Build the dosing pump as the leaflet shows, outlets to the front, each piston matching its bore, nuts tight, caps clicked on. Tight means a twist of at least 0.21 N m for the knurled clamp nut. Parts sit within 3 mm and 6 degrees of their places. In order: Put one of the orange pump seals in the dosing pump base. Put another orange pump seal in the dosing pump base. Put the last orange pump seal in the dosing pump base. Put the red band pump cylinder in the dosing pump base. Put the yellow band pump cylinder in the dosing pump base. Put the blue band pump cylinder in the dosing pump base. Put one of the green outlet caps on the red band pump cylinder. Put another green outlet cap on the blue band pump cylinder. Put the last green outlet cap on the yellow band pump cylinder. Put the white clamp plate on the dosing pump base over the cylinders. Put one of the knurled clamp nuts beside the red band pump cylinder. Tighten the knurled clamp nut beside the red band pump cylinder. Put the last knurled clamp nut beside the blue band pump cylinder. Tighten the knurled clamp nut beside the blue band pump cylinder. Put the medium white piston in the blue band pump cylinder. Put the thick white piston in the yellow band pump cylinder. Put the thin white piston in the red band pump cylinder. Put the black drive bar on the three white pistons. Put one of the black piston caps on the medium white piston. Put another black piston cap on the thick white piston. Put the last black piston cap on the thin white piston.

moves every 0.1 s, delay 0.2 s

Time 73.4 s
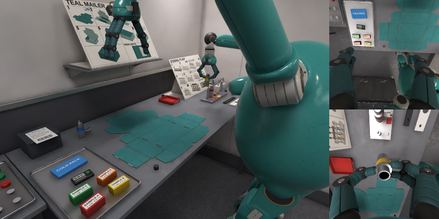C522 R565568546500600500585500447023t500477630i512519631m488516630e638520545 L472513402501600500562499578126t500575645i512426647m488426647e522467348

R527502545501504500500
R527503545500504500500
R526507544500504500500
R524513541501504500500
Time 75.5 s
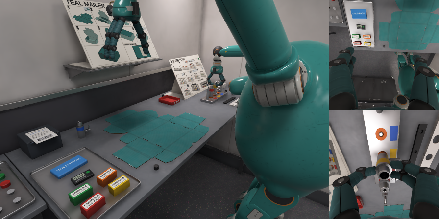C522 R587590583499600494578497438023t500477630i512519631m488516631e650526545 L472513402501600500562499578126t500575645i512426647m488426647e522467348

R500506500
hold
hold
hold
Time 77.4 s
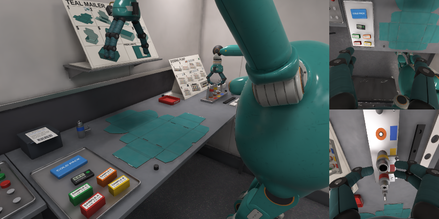C522 R587588582499600494578497438041t500470630i512528630m488528631e650526545 L472513402501600500562499578126t500575645i512426647m488426647e522467348

R495492491500503501500t500499499i500502500m500502499
R489484481499506503500
R482485469499509505500t500499500i500501500m500502500
R477492460499512506500
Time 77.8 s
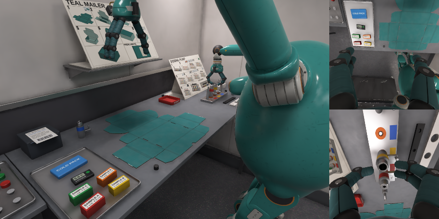C522 R586587581499600494577497437042t500470630i512529630m488528631e651525545 L472513402501600500562499578126t500575645i512426647m488426647e522467348

R475495456498513507500
R474494456498513507500
R474494456498513507500
R474495456498514507500
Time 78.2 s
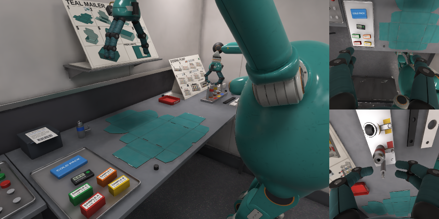C522 R577582565489599493566502425044t500469630i512530630m488530631e654523544 L472513402501600500562499578126t500575645i512426647m488426647e522467348

R474495456497514508500
R474494456497513508500
R474494456498513507500e489500502
R474494456498514507500
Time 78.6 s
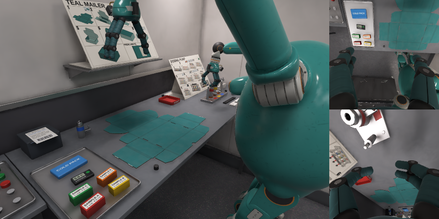C522 R565580546477597493549505413044t500469630i512530630m488530631e654523544 L472513402501600500562499578126t500575645i512426647m488426647e522467348

R474495456498514507500
R474494456498513508500
R474494456498513508500
R474494456498514507500
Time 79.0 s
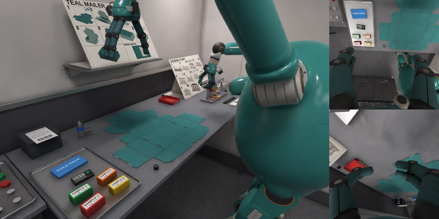C522 R554577527467594496530507405044t500469630i512530630m488530631e647524545 L472513402501600500562499578126t500575645i512426647m488426647e522467348

R474495455498514507500
R474495455498513508500e456507495
R474494456498513508500e453506491
R474493456498514507500e449508486
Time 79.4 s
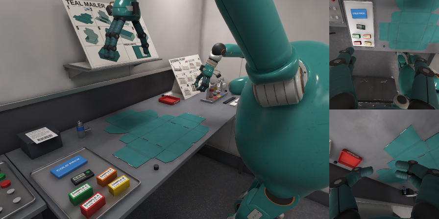C522 R544575510458591501512507401044t500469630i512530630m488530631e632528545 L472513402501600500562499578126t500575645i512426647m488426647e522467348

R473493455498514507500e446508481
R474495457498513507500e447507478
R479496464498511506500e456506479
R484496473498508505500e467504482
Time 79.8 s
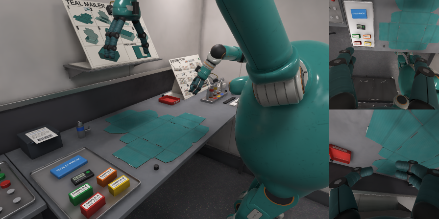C522 R531571488448585509489504401044t500469630i512530630m488530631e609531539 L472513402500600500562499578126t500575645i512426647m488426647e522467348

R491498485499505503500e483501489
R498500495e495501496
hold
hold
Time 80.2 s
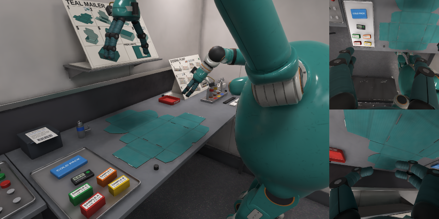C522 R524570476445582514476500403044t500469630i512530630m488530631e595533532 L472513401501600500562499578126t500575645i512426647m488426647e522467348

hold
hold
B500501500
B502504500
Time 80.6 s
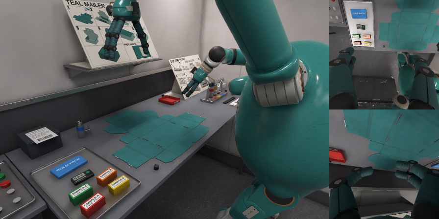C522 R524570476444582514476500403044t500469630i512530630m488530631e595533532 L472513402501600500562499578126t500575645i512426647m488426647e522467348

B504509500
B507513500
B509518500
B510522500
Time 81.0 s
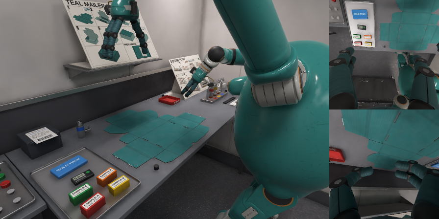C522 R522570475444582513476500403044t500469630i512530630m488530631e593533531 L470513401500600500562500578126t500575645i512426647m488426647e521467347

B512525500
B514528500
B515531500
B516534500
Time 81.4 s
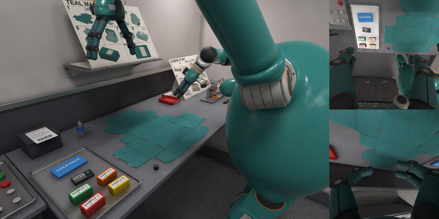C522 R512570470444582514476500403044t500469630i512530630m488530631e584533526 L460513396500600500562499578126t500575645i512426647m488426647e511467343

B517536500
B517537500
B517537500
B518537500
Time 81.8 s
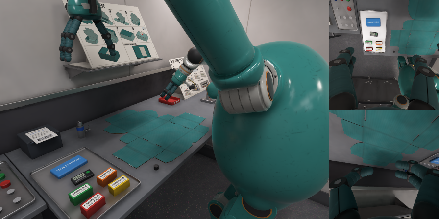C522 R497570463444582514476500403044t500469630i512530630m488530631e569533519 L445513388501600500562499578126t500575645i512426647m488426647e497467336

B518537501
B517536501
B517535500
B516533500
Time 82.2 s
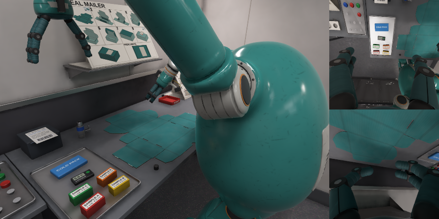C522 R480570455444582513477500403044t500469630i512530630m488530631e553533511 L429513380501600500562499579126t500575645i512426647m488426647e481467328

B514530500
B513527500
B511524500
B509520500
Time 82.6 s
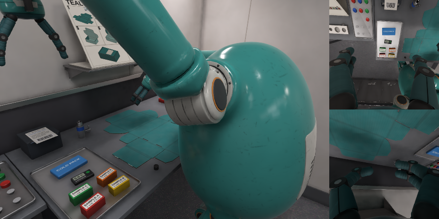C522 R468570448444582513477500403044t500469630i512530630m488530631e539533504 L416513374501600500562499579126t500575645i512426647m488426647e467467321

B507516500
B506511500
B504507500
hold
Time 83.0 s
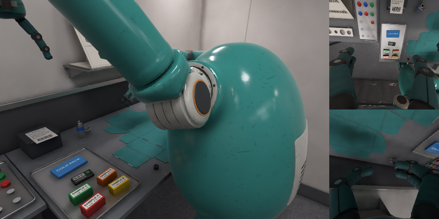C522 R458570443444582514477500403044t500469630i512530630m488530631e530533500 L406513369501600500562499579126t500575645i512426647m488426647e458467316

hold
hold
hold
hold
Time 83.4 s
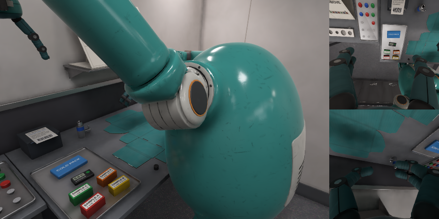C522 R457570443444582513477500403044t500469630i512530630m488530631e528533499 L406513369501600500562499579126t500575645i512426647m488426647e456467315

R498501499
R490507494500502500500
R481515489500505500500
R474523485500507500500
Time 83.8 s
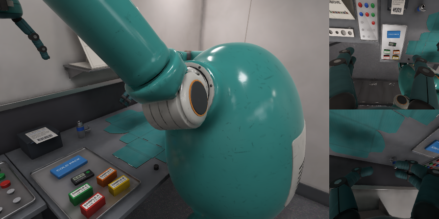C522 R456571443444582514476500403044t500469630i512530630m488530631e528533499 L405513369501600500562499579126t500575645i512426647m488426647e456467315

R469526482500508501500
R467528481500509501500
R468528481501509500500e474520466
R468528481501508500500e478524463
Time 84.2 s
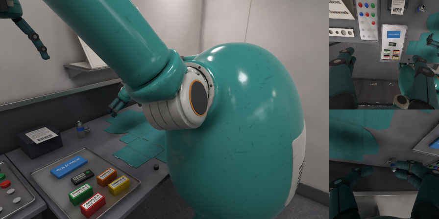C522 R445581436446582519466500406044t500469630i512530630m488530631e518539490 L405513369501600500562499579126t500575645i512426647m488426647e456467315

R467527482500507501500e482524463
R466521491500506501500e486515470
R466516502500504501500e489506479
R470508509
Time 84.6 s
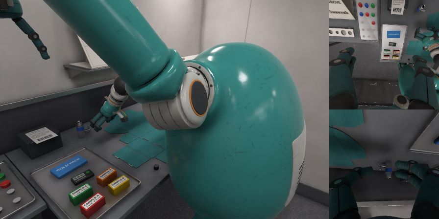C522 R430592428449582526455501411044t500469630i512530630m488530631e507548474 L405513369500600500562499579126t500575645i512426647m488426647e456467315

R477503511
R487501507
R496500502
hold
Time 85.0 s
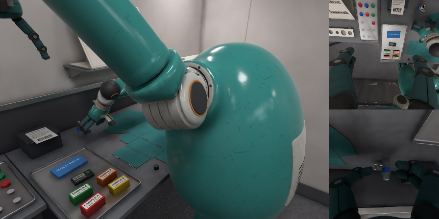C522 R419596432450582528452501412044t500469630i512530630m488530631e504549467 L405513369501600500562499579126t500575645i512426647m488426647e456467315

hold
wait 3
R500501500
hold
R500501500
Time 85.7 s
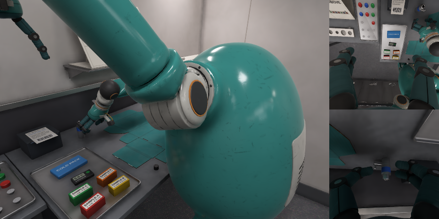C522 R419596432449582528452500412044t500469630i512530630m488530631e504549467 L405513369501600500562499579126t500575645i512426647m488426647e456467315

hold
hold
R490502503
R479504507499500499500
R475504509
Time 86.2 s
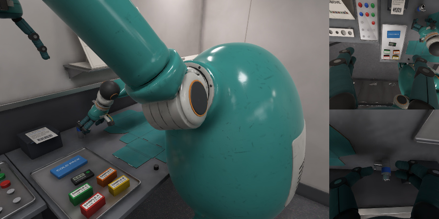C522 R418596432449582528453500412044t500469630i512530630m488530631e504549467 L406513369501600500562499579126t500575645i512426647m488426647e456467315

R477503510
R479502511
R480502511
R485504509
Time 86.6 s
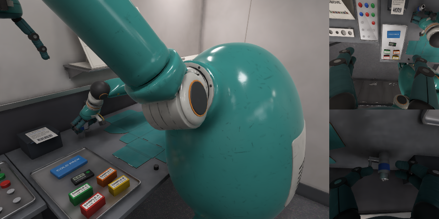C522 R408598436450583527452500412044t500469630i512530630m488530631e501548462 L405513369501600500562499579126t500575645i512426647m488426647e456467315

R490506506t500505500i500496500m500496500
R495505502t500506500i500495500m500495500
Rm500495500
R500501500t500503500i500495500m500495500
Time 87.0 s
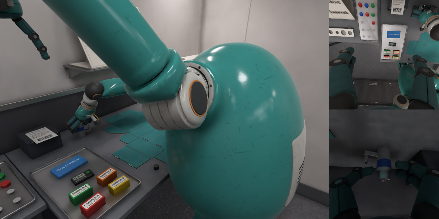C522 R402600440450582527452500412043t500470630i512529630m488530631e499547457 L405513369501600500562499579126t500575645i512426647m488426647e456467315

Rt500499500i500495500m500495500
Rt500497500i500495500m500495500
Ri500495500m500495500
Ri500495500m500495500
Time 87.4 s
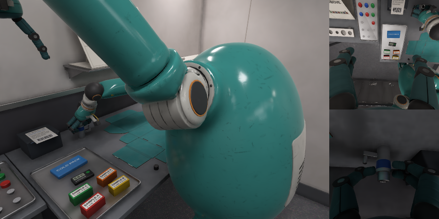C522 R402600439450582527452500412032t500474630i512522630m488523631e499547457 L406513369501600500562499579126t500575645i512426647m488426647e456467315

Ri500495500m500495500
Ri500498500m500499500
Rt500506498i500499499m500498499
Rt500510496i500496497m500496497
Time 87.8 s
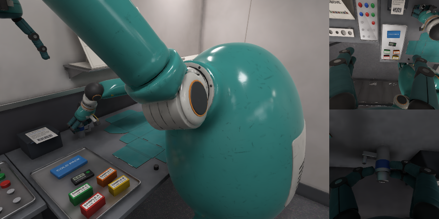C522 R402600439450582527453500412029t500472630i512518631m488518631e499547457 L405513369501600500562499579126t500575645i512426647m488426647e456467315

Rt500512496i500494497m500494497
R500500501t500509497i500493497m500493497
Rt500510497i500490496m500492497
R501500501
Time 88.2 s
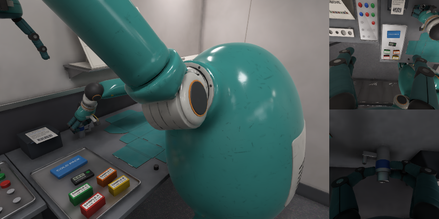C522 R402601439450582527452500412025t500476629i512519630m488518630e499547457 L405513369501600500562499579126t500575645i512426647m488426647e456467315

Rt500510496m500491496
R500500501i500489495
Rt500511495i500488494m500490495
R502497500t500512495
R505493498i500487494m500489495
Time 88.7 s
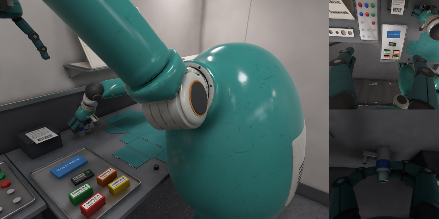C522 R402601440450582527452500412025t500476629i512519631m488517631e499547457 L405513369501600500562499579126t500575645i512426647m488426647e456467315

R512490493
R521492487t500512494
R531495483
R537496479
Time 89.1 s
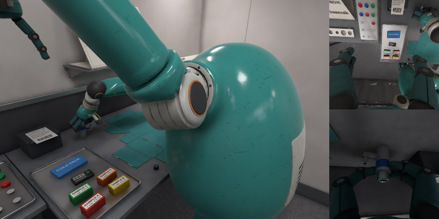C522 R406598438450582527452500412024t500476629i512518631m488517631e500547459 L405513369501600500562499579126t500575645i512426647m488426647e456467315

R539496479
R539497479
R535497481
R527498484e506513500
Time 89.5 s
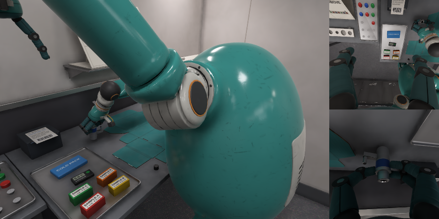C522 R422597429450582527453500412024t500476629i512518631m488517631e504550467 L405513369501600500562499579126t500575645i512426647m488426647e456467315

R517498490e505513497
R507498495
hold
hold
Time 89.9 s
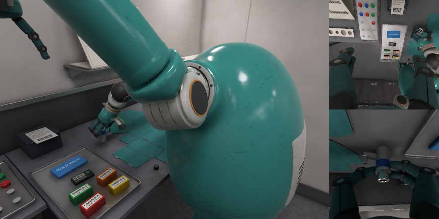C522 R432596424450582527452500412024t500476629i512518631m488517631e507555468 L406513369501600500562499579126t500575645i512426647m488426647e456467315

R500499500
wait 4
R501499499
hold
Ri500487492
R500499499
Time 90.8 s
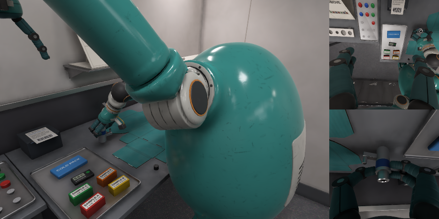C522 R432596424450582527452500412024t500476629i512518631m488517631e507555468 L405513369501600500562499579126t500575645i512426647m488426647e456467315

hold
R501498501
R508492509
R516487518
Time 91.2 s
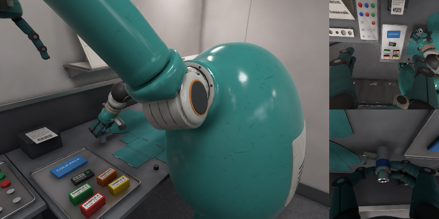C522 R432596423450582527453500412024t500476629i512518631m488517631e506555467 L405513369501600500562499579126t500575645i512426647m488426647e456467315

R525490528
R532497536
R534500539
R534499539e535500537
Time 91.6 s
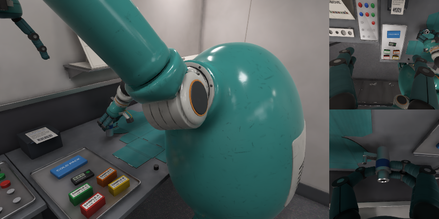C522 R438592431450582527453500412024t500476629i512518631m488517631e511555475 L405513369501600500562499579126t500575645i512426647m488426647e456467315

R534499539e537498536
R534499539e541497533
R534499539e544496531
R534498539e547493528
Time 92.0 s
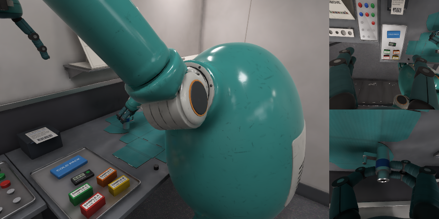C522 R455593450449582527453500412024t500476629i512518631m488517631e527556492 L405513369501600500562499579126t500575645i512426647m488426647e456467315

R535500539e549492526
R534499539e552488523
R534499539e555494517
R534498539e557496511
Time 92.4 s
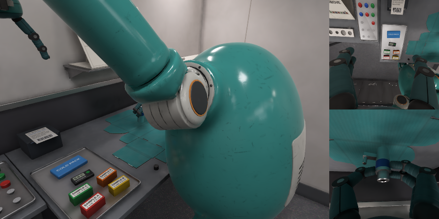C522 R469592467449582527453500412024t500476629i512518631m488517631e548554504 L405513369501600500562499579126t500575645i512426647m488426647e456467315

R535500538e558489508
R534499539e557478506
R533498539e556471503
R534499539500500499500e553468499
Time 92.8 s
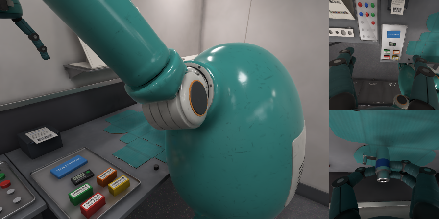C522 R484592484449582527452500412024t500476629i512518631m488517631e573550510 L406513369501600500562499579126t500575645i512426647m488426647e456467315

R534498539e550464494
R534499539e546461490
R534498539e541458487
R535499539e534458484
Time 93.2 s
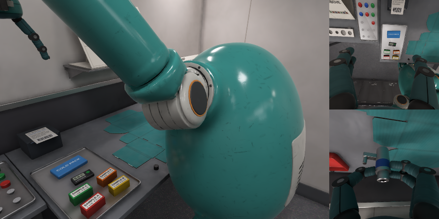C522 R499592501450582527453500412024t500476629i512518631m488517631e597537509 L405513369501600500562499579126t500575645i512426647m488426647e456467315

R534500539e527459484
R534498539
R535501538500500499500
R532497538
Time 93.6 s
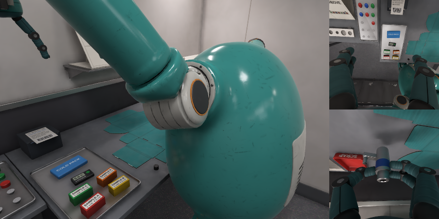C522 R512592517449582528452500412024t500476629i512518631m488516631e612519503 L406513369500600501562499579126t500575645i512426647m488426647e456466315

R526503529
R517508519
R508506509
hold
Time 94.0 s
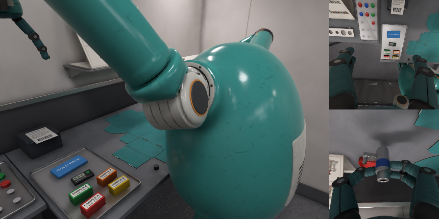C522 R526594533450582528452500412024t500476629i512518631m488516631e617507497 L406513369501600500562499579126t500575645i512426647m488426647e456467315

hold
hold
hold
hold
